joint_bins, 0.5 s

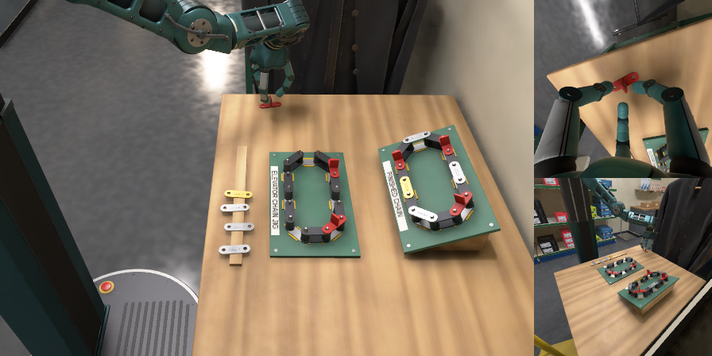R joints -34 43 40 40 -88 82, 460 347 43, 0 0 -100, 64 -77 0, 34, tips 0 -25 152, 22 12 152, -21 12 152. Torso joints 779. Base. Camera 398 -681 752, 4 71 -70, 100 -5 1

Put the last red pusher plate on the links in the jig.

127 135 109 127 138 122 44 128 131 128 125 126 128 130 127 128 128 128 128 128
